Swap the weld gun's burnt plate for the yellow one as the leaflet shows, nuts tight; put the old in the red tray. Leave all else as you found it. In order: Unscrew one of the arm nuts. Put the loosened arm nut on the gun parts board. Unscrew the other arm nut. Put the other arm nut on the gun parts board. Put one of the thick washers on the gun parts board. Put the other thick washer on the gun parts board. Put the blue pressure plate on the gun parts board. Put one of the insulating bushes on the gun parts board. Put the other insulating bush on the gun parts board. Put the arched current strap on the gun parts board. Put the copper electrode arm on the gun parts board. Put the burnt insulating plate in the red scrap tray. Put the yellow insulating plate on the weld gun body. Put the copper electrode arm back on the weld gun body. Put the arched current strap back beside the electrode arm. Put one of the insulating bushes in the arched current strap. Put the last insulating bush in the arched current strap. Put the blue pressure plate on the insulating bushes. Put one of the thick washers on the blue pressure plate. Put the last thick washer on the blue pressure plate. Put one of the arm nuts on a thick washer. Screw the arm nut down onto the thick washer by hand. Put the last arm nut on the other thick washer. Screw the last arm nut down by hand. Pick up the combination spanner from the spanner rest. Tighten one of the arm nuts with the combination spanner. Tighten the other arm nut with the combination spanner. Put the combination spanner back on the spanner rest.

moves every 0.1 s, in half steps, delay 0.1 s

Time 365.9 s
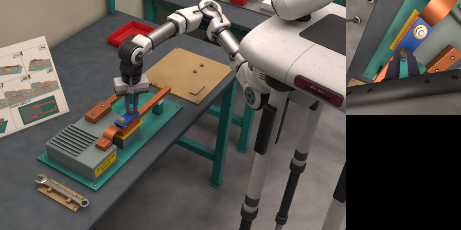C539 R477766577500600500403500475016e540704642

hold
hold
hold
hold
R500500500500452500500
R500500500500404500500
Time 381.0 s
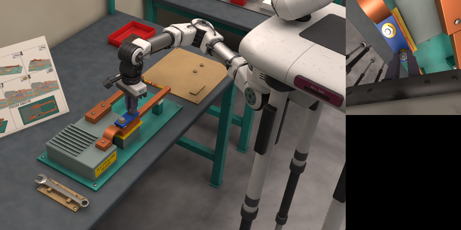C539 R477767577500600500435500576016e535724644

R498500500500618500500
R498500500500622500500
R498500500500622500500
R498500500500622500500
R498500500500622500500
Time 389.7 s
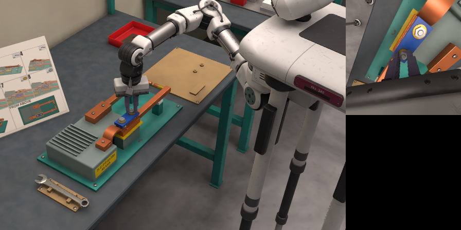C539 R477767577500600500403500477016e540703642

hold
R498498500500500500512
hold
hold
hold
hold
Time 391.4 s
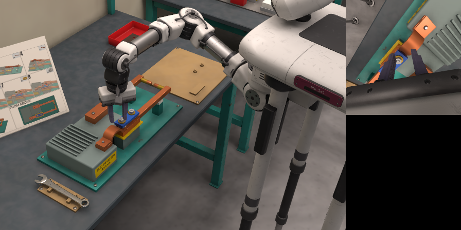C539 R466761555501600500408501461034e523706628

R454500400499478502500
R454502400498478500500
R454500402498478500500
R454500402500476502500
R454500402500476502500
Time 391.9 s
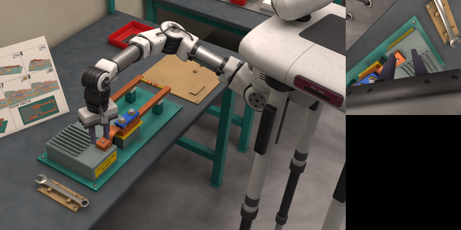C539 R454761529501600500418501443034e507708605

R454500402499478502500
R452504402499478502500
R456520408499476502500
R460542417500472502500
R470570441500472502500
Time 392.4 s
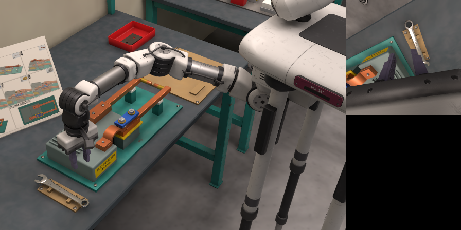C539 R442764505501600500432501427034e499712578

R482588465500476502500
R491578488499482502500
R496554499499488502500
R499526502
R500510500500498500500
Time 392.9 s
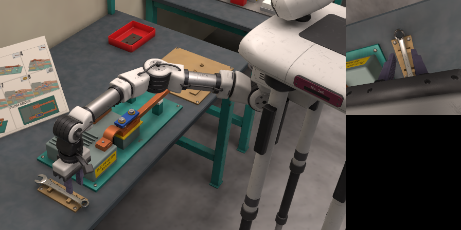C539 R439781498500600500445500416034e496721568

R500500500
hold
hold
hold
R498518500
R499536502
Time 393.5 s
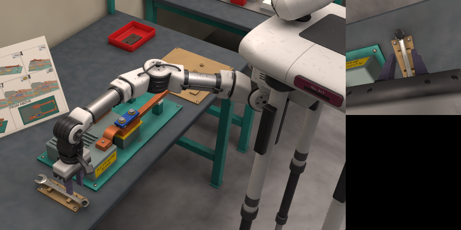C539 R439782498500600500446500416034e496722568

R499552504
R499556504500502500500
R500550502
R500536502500500500466
R500518500
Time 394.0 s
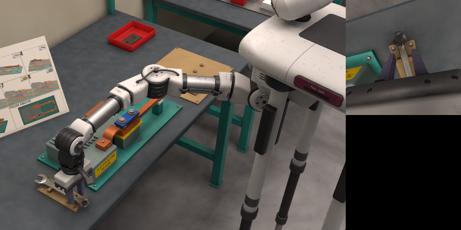C539 R439794499500600500445500416034e495728569

hold
hold
hold
hold
hold
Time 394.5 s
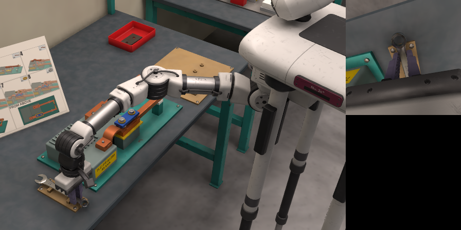C539 R439795499500600500445500416016e495729569

hold
R500498500
R500484500
R500464500
R500436500
R500416500
R500398500
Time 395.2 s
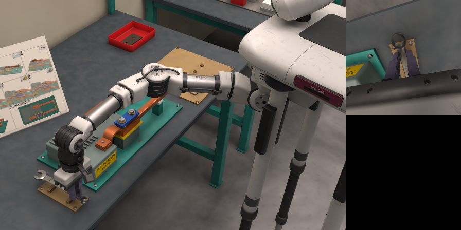C539 R439789499500600500445500416016e496726569

R502394501500498500500
R501402514500486500500
R500420533500470502500
R499452564500442502500
R499482593502416501500
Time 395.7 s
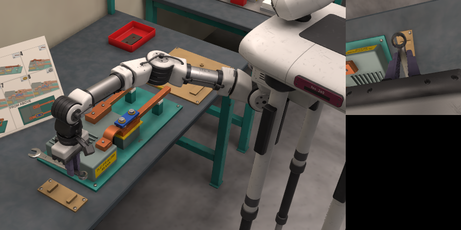C539 R439764502500600500454500411016e498714570

R497500610502402500500
R498502612502398500500
R498502612500396500500
R500502613500396502500
R498502613500396502500
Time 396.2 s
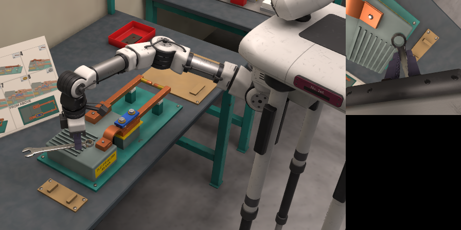C539 R439762528500600500536500407016e501714593

R498500612502396501500
R498502612502396500500
R498502612500396500500
R498502613500396502500
R498500612500396502500
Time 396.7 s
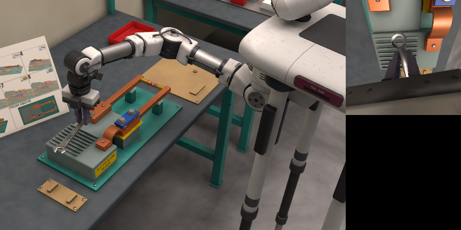C539 R438763557501600500596499473016e508717613

R500500611500394502500
R498500612500396500500
R499500607502400500500
R499500599502406500500
R500500576500428500500
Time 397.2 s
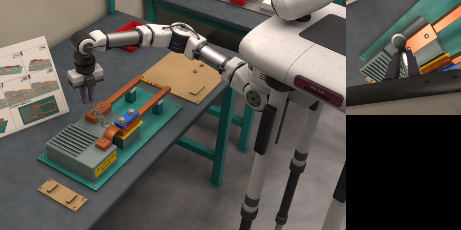C539 R438763586500600500580500560016e517719627

R499500549500452500500
R499500523500476500500
hold
R500500500
hold
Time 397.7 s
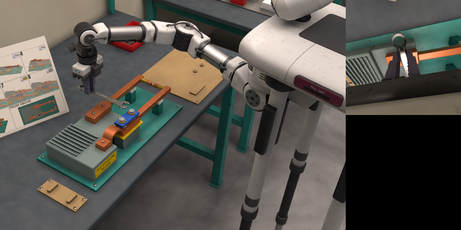C539 R438763597500600500551500586016e520720631

R500502500500500500504
R500512500
R500522500
R506522499
R514514497
R521506495
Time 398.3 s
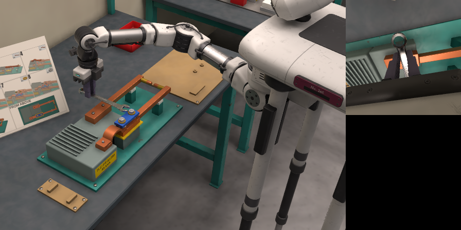C539 R439767597500600500551500586016e521722631

R523502494
R521500495
R518500496500500498500
R513500495
hold
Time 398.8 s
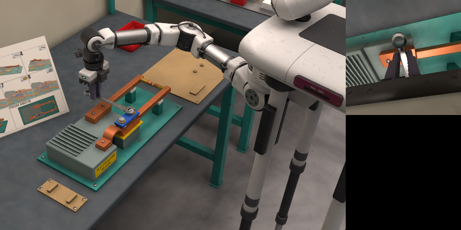C539 R444768596500600500551500586016e524723635

hold
R509498512500510498500e508508508
R518498524500522500500
R527500535500532500500
R532500538500536498500
R536500539500540498500
